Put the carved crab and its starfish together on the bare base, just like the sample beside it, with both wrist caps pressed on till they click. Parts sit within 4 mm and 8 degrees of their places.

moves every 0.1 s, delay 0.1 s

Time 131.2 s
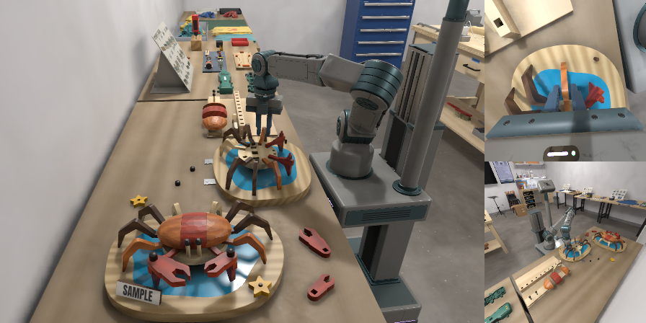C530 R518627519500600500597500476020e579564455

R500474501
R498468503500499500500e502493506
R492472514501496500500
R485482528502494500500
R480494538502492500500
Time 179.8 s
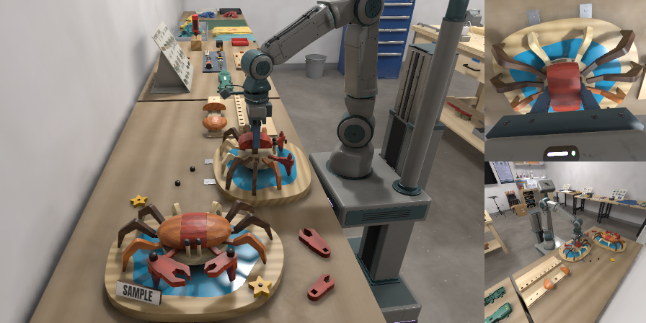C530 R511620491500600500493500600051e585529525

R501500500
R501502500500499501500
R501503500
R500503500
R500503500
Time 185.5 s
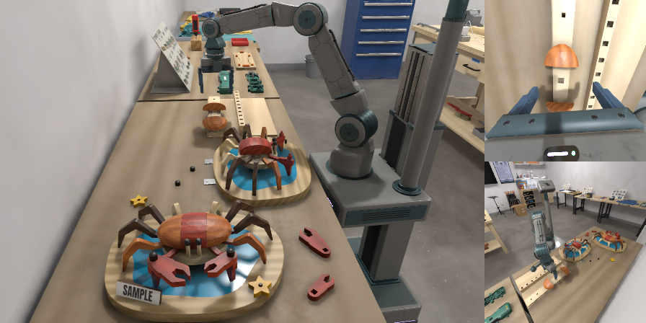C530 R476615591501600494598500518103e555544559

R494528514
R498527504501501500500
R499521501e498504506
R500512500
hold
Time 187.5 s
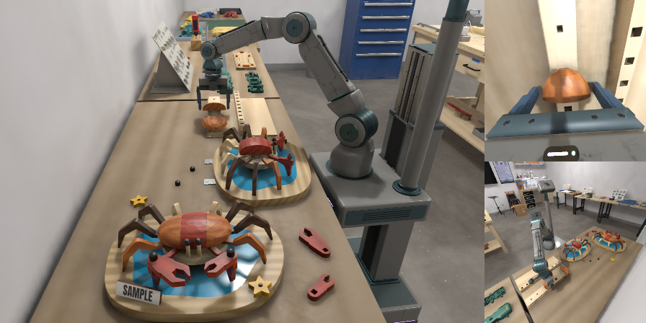C530 R473636597500600494600500507103e548551565

R500500500500500500460
R500500500500500500460
R500500500500500500490
R500500500500500500490
R500500500500500500490
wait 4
R500498500
R500495500
R500491501
R500488501
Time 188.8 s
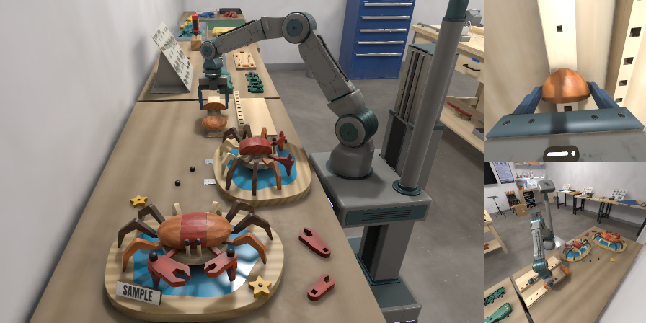C530 R473636598500600494600500507092e548551565

R500482501
R500475501501500500500
R500466501503500500500
R500461500503500500500
R501459497503500500500
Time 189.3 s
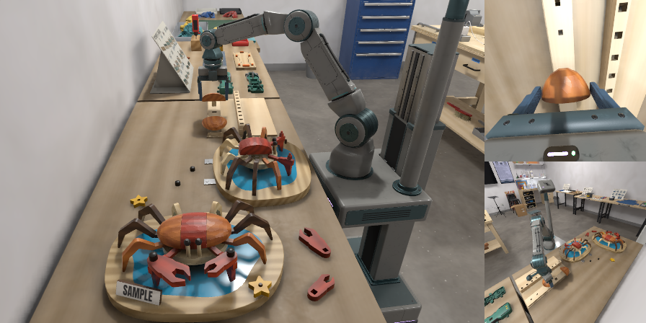C530 R473626598500600495600500507092e550548563

R504461492503500500500
R509471479503500500500
R513481466
R516491457
R518496455
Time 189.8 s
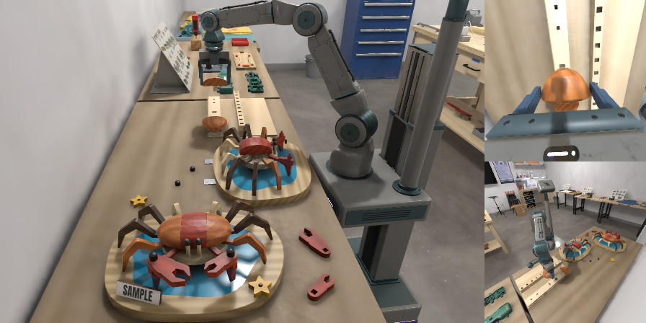C530 R476608590500600500600500507092e556542555

R519499454
R519498454
R518498454
R518498454
R518498454
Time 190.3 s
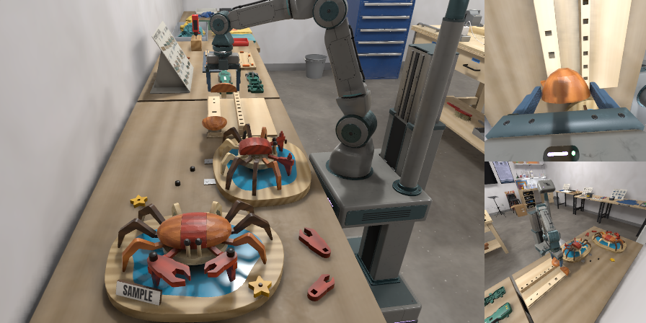C530 R485606566500600500600500507092e568533542

R518498454
R518498454
R518499453
R518498453
R519498454
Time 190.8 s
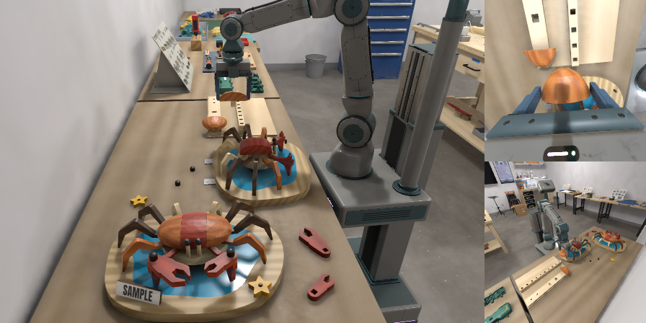C530 R494606542500600500600500507092e580530532

R519499454
R519499454
R518499454
R518499455
R516503457
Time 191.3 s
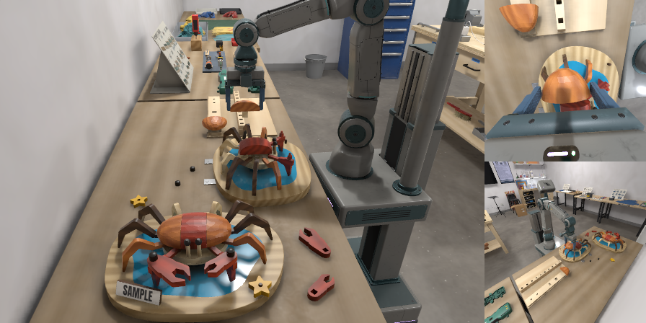C530 R503605520500600501600500507092e590528526

R514509463
R509518476
R503524488
R500526495
R500524497
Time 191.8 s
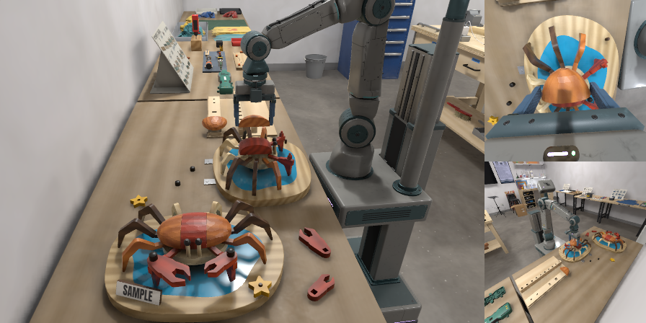C530 R510612502500600500600500507092e591528524

R501519498
R500513499
R500508499
R500505499
hold
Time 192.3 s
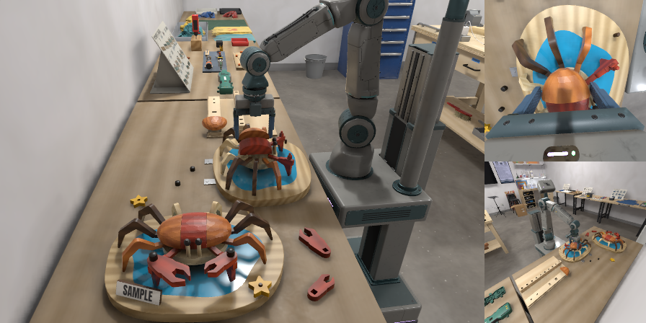C530 R510621501500600500600500507092e587528525

R500501500
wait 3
R501500500
R501501499
R500502499
R500503500500499500500
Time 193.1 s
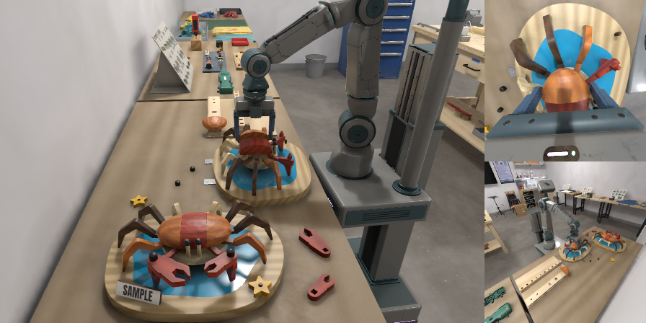C530 R510622501500600500600500507092e587528525

R500503500
R500503500
R500503500
R500503500
R500503500
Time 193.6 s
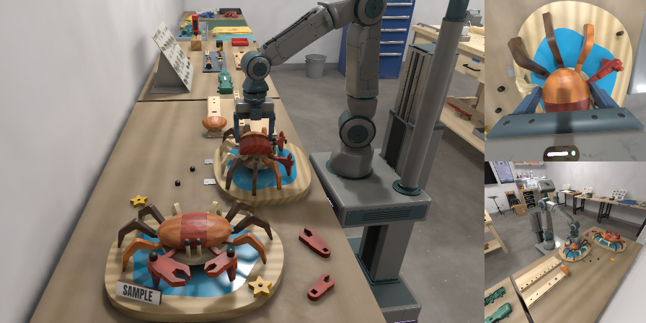C530 R510624501500600500600500508092e586529525

R500503500
R500503500
R500503501
R500503501
R500503500
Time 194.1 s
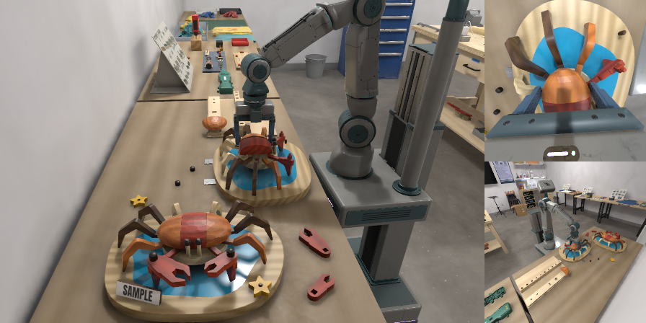C530 R510625501500600500600500508092e585529525

hold
hold
R500500500
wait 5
R500500500500500500514
R500500500500500500506
hold
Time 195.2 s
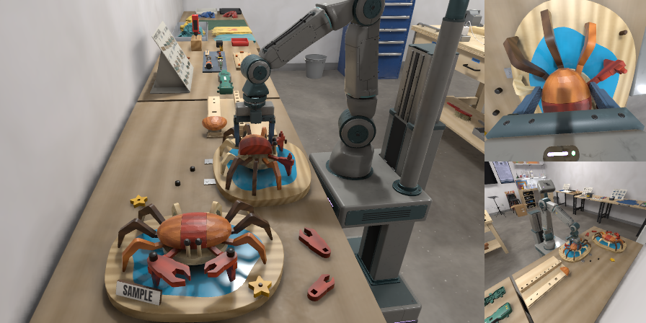C530 R510626501500600500600500508101e585529525

hold
hold
hold
R500492500
R500483500
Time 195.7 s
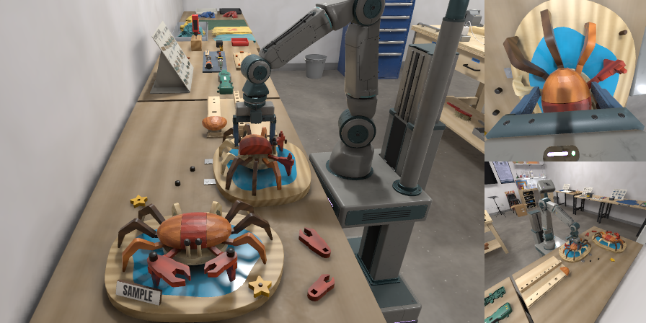C530 R510626501500600500600500508098e585529525

R500471501
R500466502
R497468504500495500500
R495477507500489500504
R493487510500485500500
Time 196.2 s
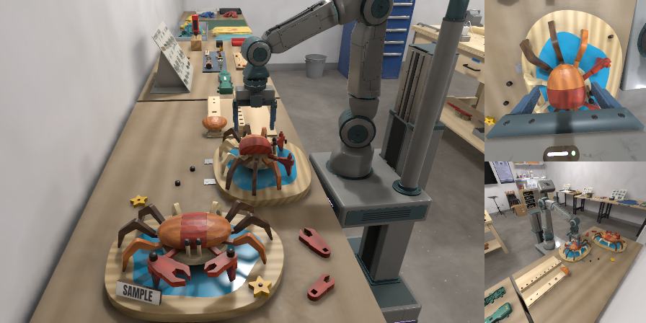C530 R510614501500600500600500508098e591528524

R493495512500482500497
R492499512500480500500
R491500512500480500500
R491500513500480500500
R491500513500480500500
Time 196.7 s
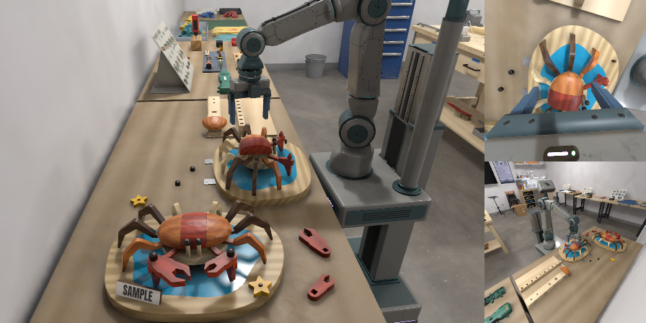C530 R506609506500600500593501538099e589528525

R491500512500481500500
R492500512501481500504
R492500513501480500500
R492500513500480500497
R492500513500480500500
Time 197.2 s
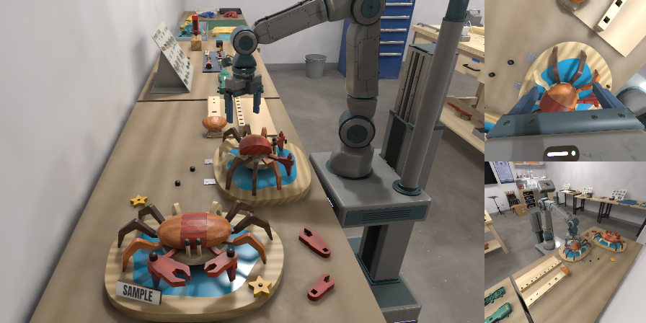C530 R501609514500600500571500571103e586529527

R492500512500481500500
R491500512500481500500
R491500513500480500500
R491500514500480500500
R492500513500480500504
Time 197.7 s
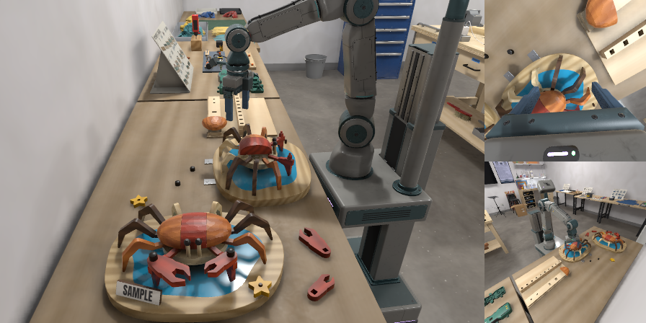C530 R497609520500600500541500591100e582529528

R492501512500480500500
R492501512500481500500
R492501513500481500500
R492501513500480500500
R492501513500480500500
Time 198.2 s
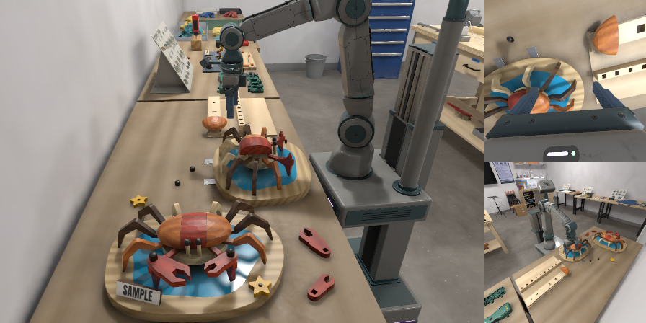C530 R493609527500600499507501600104e578530530

R492501513501481500503
R493501513501481500500
R493502512501480500495
R493503512500480499500
R493503512500480499500
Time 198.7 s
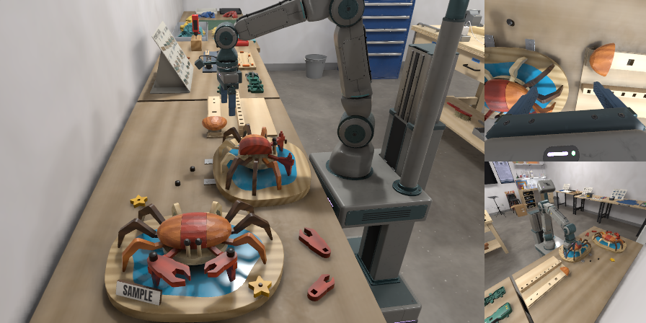C530 R489610534501600500471500596105e574531533

R493502513501481499500
R493502512501481499500
R493503512501480499500
R493503513500480500500
R494503512500480500500
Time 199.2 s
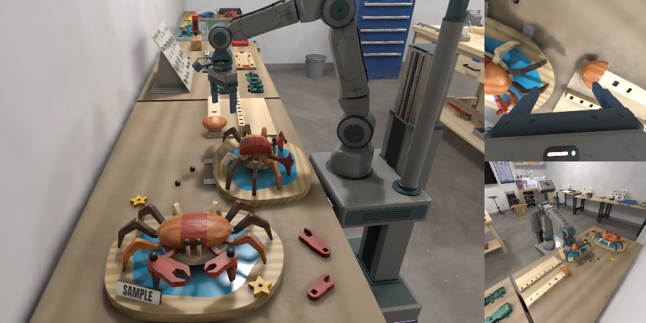C530 R485611539502600502442500582102e569532536

R494503512501481499500e493503510
R493504512501481499500
R493503513501480499500
R493503512501480499500
R493503511501480499500
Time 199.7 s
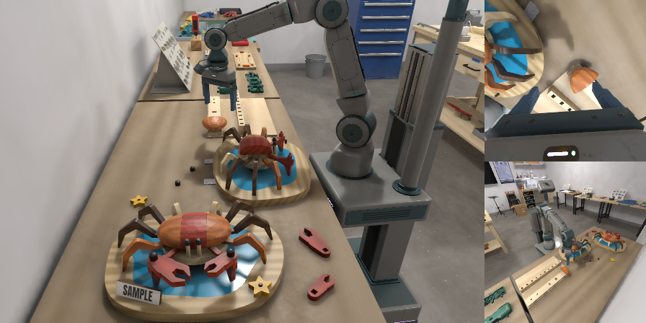C530 R482613547503600503415500553102e566534540

R493503512500481500500
R493503512500481500505
R493504512501480499500
R493504512501480499497
R494504511501481499500
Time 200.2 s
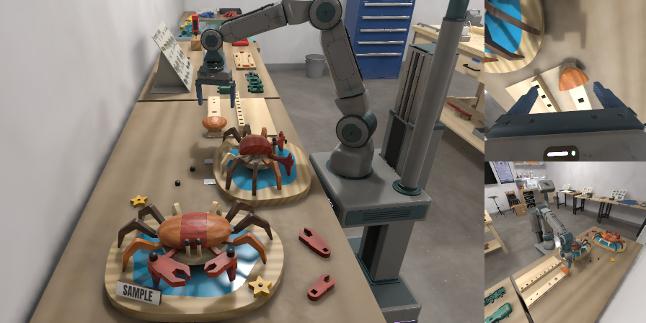C530 R478615552502600505403501524107e562536544

R496507509500482500500
R496516508500487500500
R497523508500493500500
R497525506
R498521503500499500500
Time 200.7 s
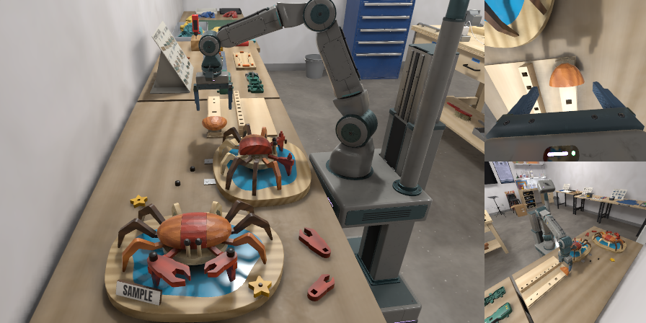C530 R476620557502600506400502494104e559538548

R500512500
hold
hold
hold
R500503501
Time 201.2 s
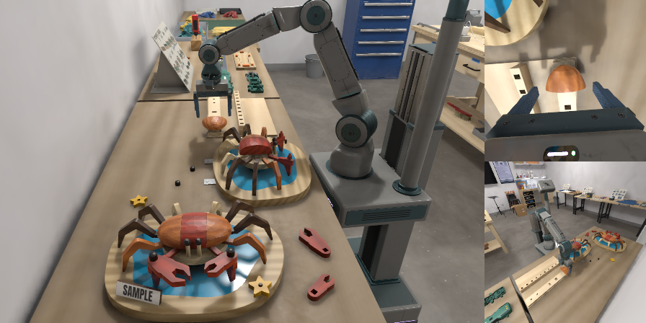C530 R475627558502600506400503492104e557539549

R500506501
R501511501500500501500
R501513501
R501514501
R500513501
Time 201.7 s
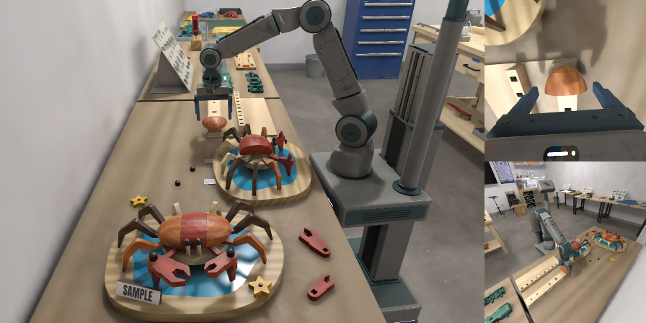C530 R475631559501600506400502492104e557540549

R500512500500500501500
R501509500
hold
R500501501
hold
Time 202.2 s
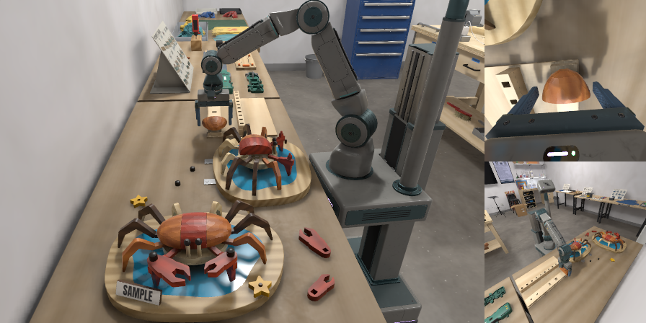C530 R475636559500600506400501492104e555540550

R500500500500500500460
R500500500500500500460
R500500500500500500460
R500500500500500500490
R500500500500500500490
R500500500500500500490
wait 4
R500498500
R500495500
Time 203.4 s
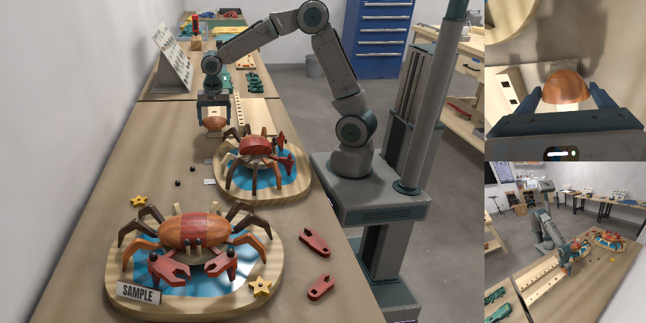C530 R475636559500600506400501492091e555540550

R500492500
R501489499
R501483499
R501476499
R500469499499501500500
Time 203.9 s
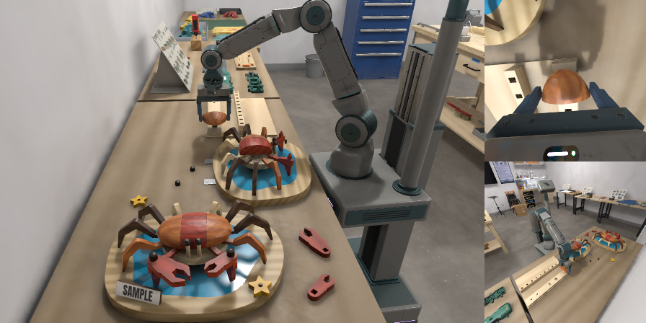C530 R476630559500600506400501493091e557539549

R500464499498501500500
R500461497498501500500
R502462493498500500500
R507469482
R514477471499500500500
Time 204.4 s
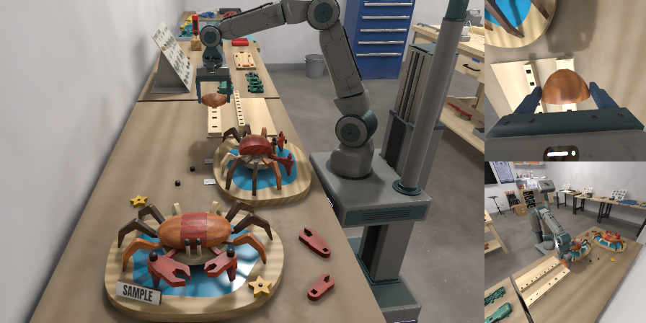C530 R476611556500600503400500493091e562536546

R518488461
R519495458
R520498457
R520498456
R520498456
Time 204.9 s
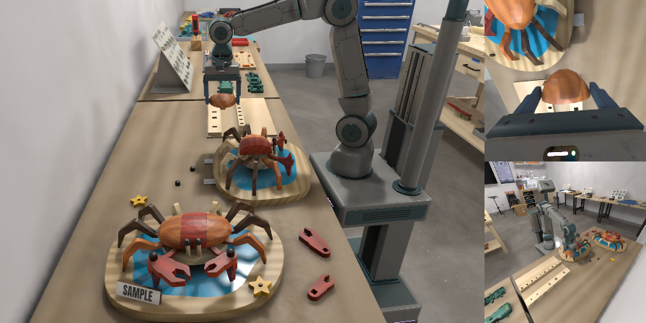C530 R484607538500600503400500494091e571532537

R519498456
R520498457
R520499457
R519499457
R519498457
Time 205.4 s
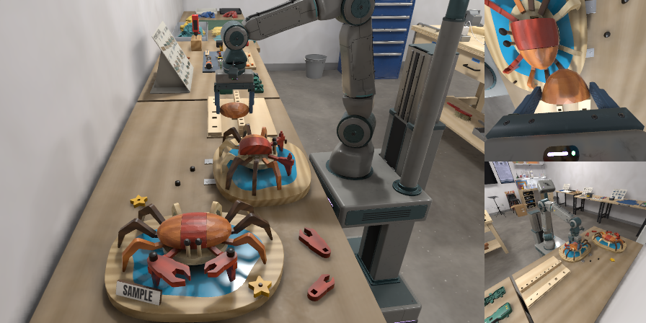C530 R496606513500600503400500494091e580529529

R520498457
R521499457
R520498457
R519499458
R518504462
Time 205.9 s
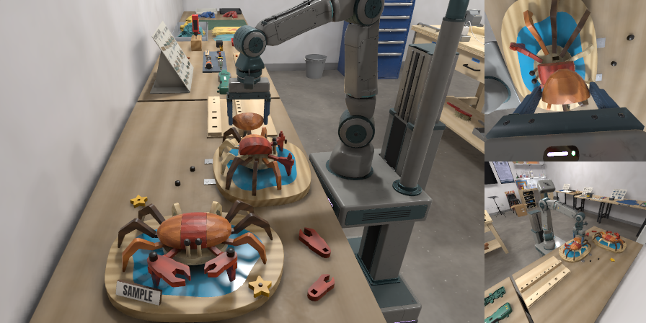C530 R506605491500600503400500494091e585529525

R516511468
R509519481499500499490
R503525494499500499490
R499525502499500500490
R500522503
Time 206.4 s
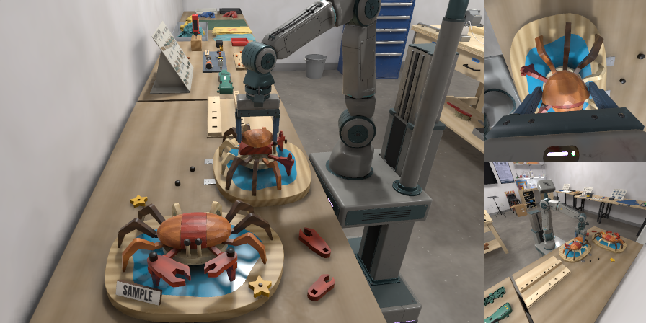C530 R511614480501600502400501494090e582529524

R500517502
R500513502
R500508502
R500505501
R500503501
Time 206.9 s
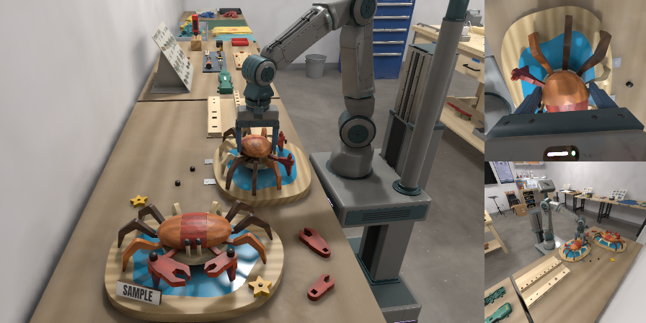C530 R511621481500600502400500494090e580529524

hold
hold
hold
R500500501501501500500
hold
R500500501501502500500
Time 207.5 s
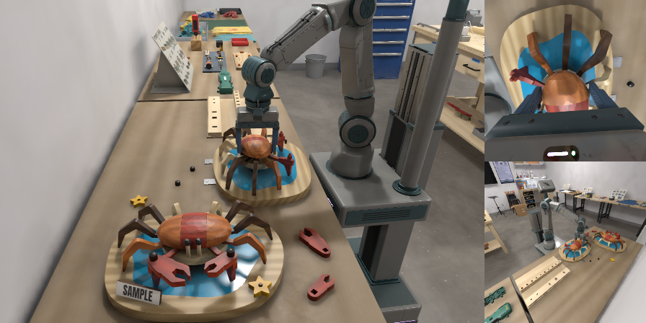C530 R511622481500600503400500495090e579530524

R500500500501503500500
R500499500501503500500
R500499500501503500500
hold
hold
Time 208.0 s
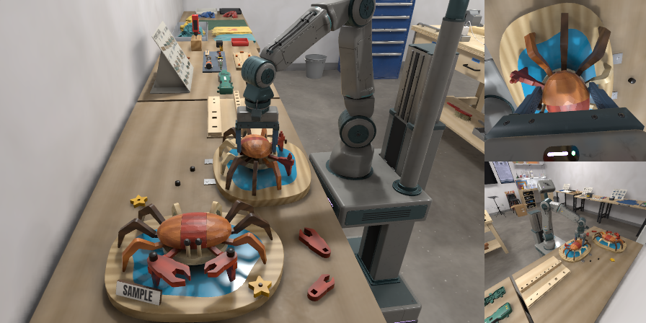C530 R511621481501600504400501500090e579530524

hold
R499500499499500501500
R499501499
R500502500499501500500
R500503500
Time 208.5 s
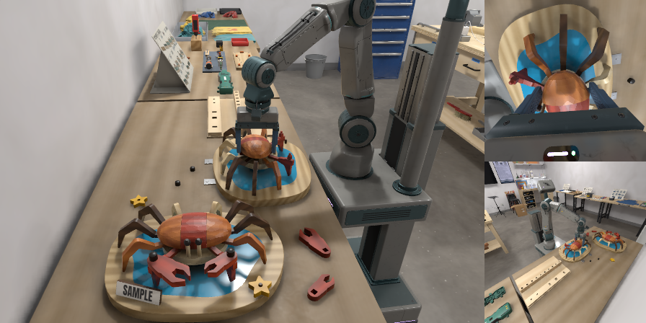C530 R511622481500600503400500500090e579530524

R500503500
R500503500
R500503500
R500503500e496501504
R500503500
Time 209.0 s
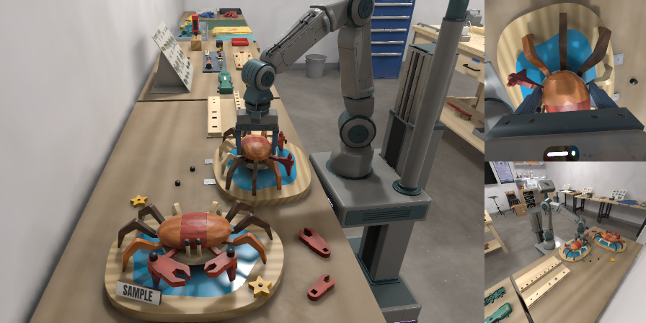C530 R511624481500600503400500501090e578530524

R499503500
R500503500
R500503500
R500503500
R500503500
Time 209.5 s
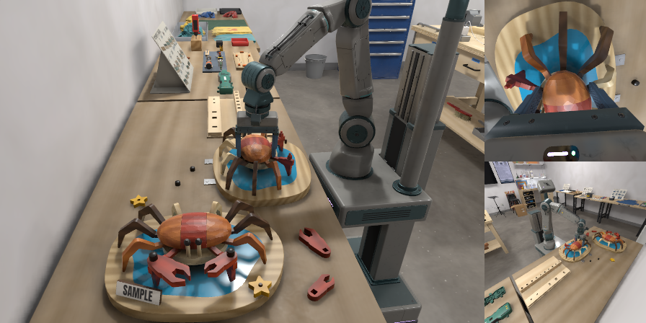C530 R511625481500600503400500500090e576530525

hold
R500500500
hold
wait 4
R500500500500500500514
R500500500500500500506
